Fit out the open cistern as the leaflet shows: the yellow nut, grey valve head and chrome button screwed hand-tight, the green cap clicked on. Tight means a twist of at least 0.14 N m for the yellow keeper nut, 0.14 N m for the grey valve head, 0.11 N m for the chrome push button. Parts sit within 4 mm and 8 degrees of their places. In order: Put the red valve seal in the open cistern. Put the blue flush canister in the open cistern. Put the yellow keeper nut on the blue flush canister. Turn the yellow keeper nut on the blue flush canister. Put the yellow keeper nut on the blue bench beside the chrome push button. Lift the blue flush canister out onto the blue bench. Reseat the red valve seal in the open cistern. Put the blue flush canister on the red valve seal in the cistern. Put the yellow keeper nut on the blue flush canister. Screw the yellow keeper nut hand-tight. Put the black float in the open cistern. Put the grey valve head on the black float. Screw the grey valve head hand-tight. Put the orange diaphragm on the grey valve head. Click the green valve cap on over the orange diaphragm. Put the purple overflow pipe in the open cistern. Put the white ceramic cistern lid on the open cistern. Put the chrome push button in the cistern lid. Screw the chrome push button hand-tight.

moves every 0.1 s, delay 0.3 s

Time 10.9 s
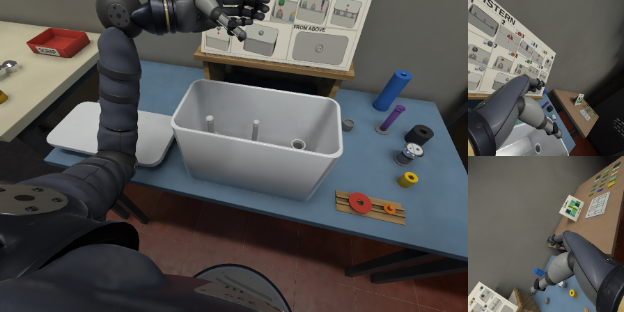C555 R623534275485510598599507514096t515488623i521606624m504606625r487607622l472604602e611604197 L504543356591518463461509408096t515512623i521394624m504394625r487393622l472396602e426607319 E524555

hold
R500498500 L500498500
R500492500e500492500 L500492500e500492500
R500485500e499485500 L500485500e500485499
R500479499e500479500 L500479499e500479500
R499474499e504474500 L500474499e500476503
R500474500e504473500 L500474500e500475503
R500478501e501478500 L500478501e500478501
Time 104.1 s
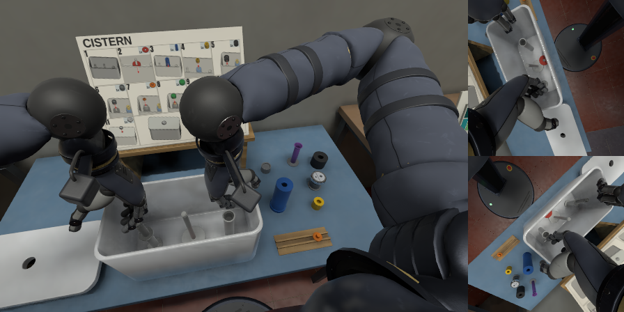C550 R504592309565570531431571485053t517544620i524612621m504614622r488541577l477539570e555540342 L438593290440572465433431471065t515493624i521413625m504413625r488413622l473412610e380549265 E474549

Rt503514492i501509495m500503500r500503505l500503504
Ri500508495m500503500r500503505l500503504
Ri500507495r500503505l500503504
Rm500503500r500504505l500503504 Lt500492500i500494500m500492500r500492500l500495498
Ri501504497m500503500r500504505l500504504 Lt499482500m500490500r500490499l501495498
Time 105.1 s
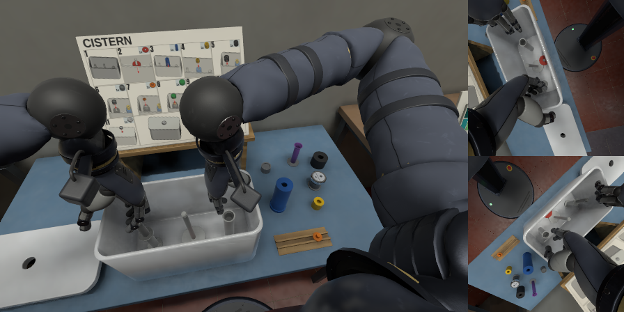C550 R504592309565570531431571485044t522571606i526634607m504626621r488552593l477549584e555540342 L438593290440572465433431471056t514472624i522402625m504401625r487400621l474409609e380549265 E474549

Rt502498501i500503496r500506504l500505503 Lt504482492i501490497m500496500l498493497
Rt502497502i500503496r500506504l500505503 Lt503484492i501491496m500497500r500497500l498493497
Rt502496502r500506504l500506503 Lt503486492i501491495m500497500r500496500l499494497
Rt502497502r500506503l499506503 Lt502488493i501491495m500497500l499495497
Rt502497502r500507503l499506503 Lt502493496i500491495r500496499l499495497
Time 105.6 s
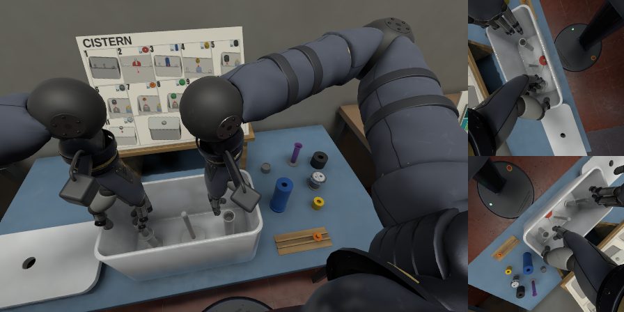C550 R504592309565570531431571485049t524568608i526639602m504627620r488561601l476557590e555540342 L438593290440572465433431471038t520441613i524386620m504390624r487394621l472400605e380549265 E474549

Rt502497502r500507503l499506502 Li500491495r500497499l499496498
R499501500t502497502r500507503l499506502 L501501500t502500500i501492494m500499500l499497498
R498506499t502497502r499507502l499506502 L504506501t502503502i501492494l499498499e502496502
R496512499t502498502r499507502l499507502 L508513501t502504503i501493494e504492504
R495516499r499508502 L510516502t502504503i501492493e505497506
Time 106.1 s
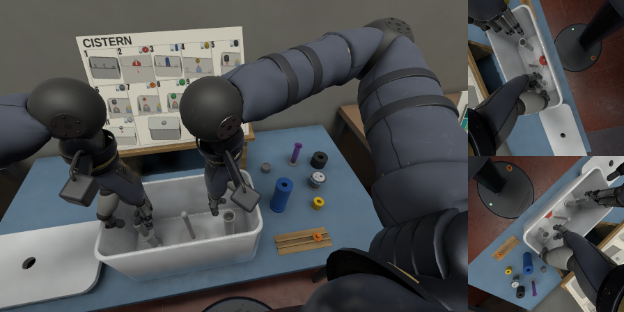C550 R504592309565570531431571485055t528563611i526640600m504627620r488572606l475567594e555540342 L438593290440572465433431471036t523430607i525372611m504387624r487388620l471395601e380549266 E474549

R494517499t502498501r500508502l500504501 L511516502t502504503i501494494
R495516499t502498501r500506501l500503501 L510516501t502505503i500495495
R496513499t502499501r500505501l500502501 L509514501t502505504
R497508499r500503502l499502502 L505508501t502505503i500499499
Rt502499501r500502502l501502501 L502502500t502504503
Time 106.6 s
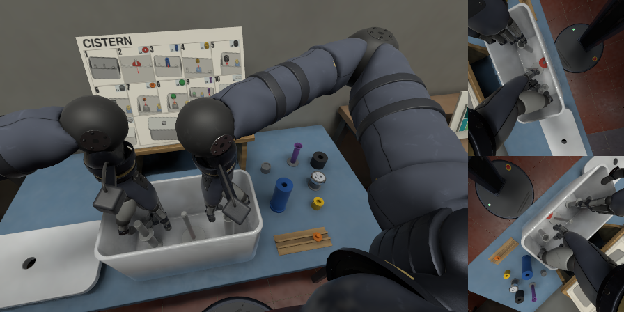C550 R502600308565569531431571485058t531560613i526640600m504627620r487584609l475575597e552545343 L443601291440572465434431471048t526437611i526361601m504387624r487388619l470393600e383549269 E474549

Rt502498501r500502502l502503501 Lt502504502
Rt502497502r500503501l502503501 Lt502502502
Rt501501501i499497504m500507497r500496502l503498502 Lt501502502
Rt502493503i499497503m500509494r501496502l503498502 Lt501501501
Rt503493503i499497503m500509494r500505501 Lt502502502
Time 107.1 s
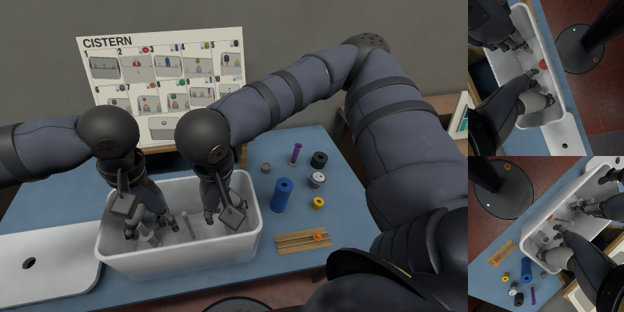C550 R501602308565570531431571485060t534558615i526640600m504627620r487589612l472579600e551546344 L444603291440572465433431471055t530443616i526360600m504387624r487388619l470393600e384550270 E474549

Ri499497503m501509494r499509500l501509500
Rt502493503i500497503r499509500
Rt502493503i500497503m500505497r499508500l500509499 Lt501501500
Rt502493502i500497503m500504497r500507500l500509499 Lt501500500
Rt502493502i500497503r500506500l499508498 Lt501498499
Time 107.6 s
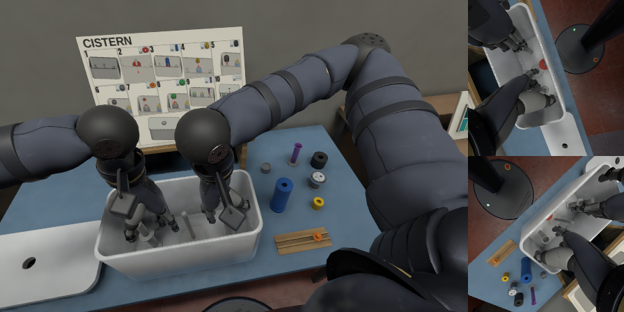C550 R501602308565570531431571485073t537550619i524635606m505641612r487594614l472584602e551546343 L444603291440572465433431471058t532446618i526360600m504387624r487388619l470393600e384550270 E474549

Rt501493502i500496503m500503498r500504500l499508498 Lt501497498
Rt501492502i499495504r500503501l499508498
Rt501492502m500502499r500503501l499506499 Lt501498498
Rt501493502m500502499r500503501l499505499 Lt501497498
Rt501493501m500502498r500503500l498504499
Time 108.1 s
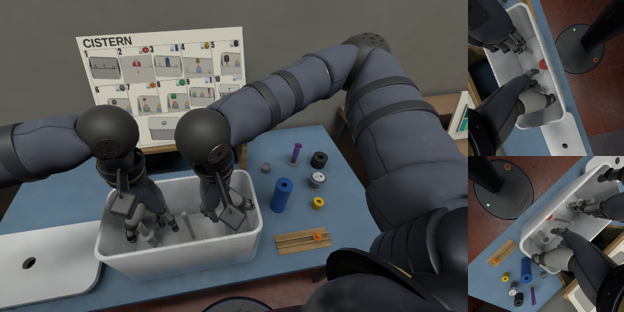C550 R501602308565570531431571485085t539538623i524629611m504646608r487603614l471598599e551546343 L444603291440572465433431471055t533443617i526360600m504387624r487388619l470393600e384550270 E474549

Rt500493501m500502498r499504500l499504499 Lt502503501m500508501r500507502l501503502
Rt500493501l499503499 Lt502507503
Rt494497502r500503500l500503499 Lt502507503m500507501r500506502l501504502
Rt489498502r500503500l499503499 Lt502507503
Rt487496502r500503500 Lt502507503l501501501
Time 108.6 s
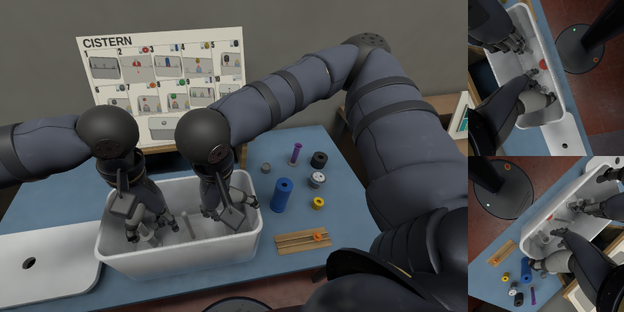C550 R501602308565570531431571485096t541527625i524627612m504649606r486609615l468605598e551546343 L444603291440572465433431471053t536444616i526360600m504393625r487393621l471395602e384550270 E474549

Rt487494501r500503500l499502499 Lt502507503r500501500l502502501
Rt487494501r500503500l500502499 Lt502507503
Rt487496500r500503500 Lt502507502l501500500
Rt490498500r500503500l500502500 Lt502507502l501500500
Rr500503500 Lt501507502l501499500
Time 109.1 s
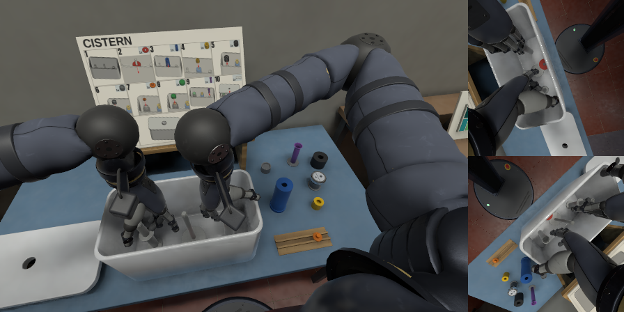C550 R501602308565570531431571485096t522520628i524627613m504649606r486614615l467609596e551546343 L444603291440572465433431471063t539455621i526360600m504396626r487396622l471399604e384550270 E474549

Rt498501500r500503499l499502499 Lt501507502
Rt500503500r500503499l499503498 Lt500508501l501500500
Rr500503499l499503498 Lt496504501l500499500
R500500500500500499500 L500501500t490500501
R500501499498501499500r500502500l500502499 L498503500500503499500t487497500
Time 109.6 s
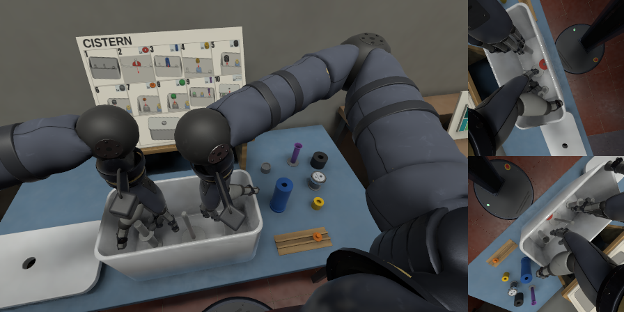C550 R501602308565570531431571485096t512519628i524627613m504649606r486619614l466612595e551546343 L444603291440572465433431471074t541466624i526360600m504396626r487396622l472398604e384550270 E474549

R500502498496502498500t499499500r500502500 L497506500500505498500t487497500
R500503498496503498500r500503500l499502499 L497507499500506497500t488498500
R500503498496503498500r499503499l499502498 L497508499500507497500t489499500
R500503498495503498500t500501500r499504498l499503498 L496507499500507497500t492499499
R500502498495503498500r499504498 L496507500500506497500
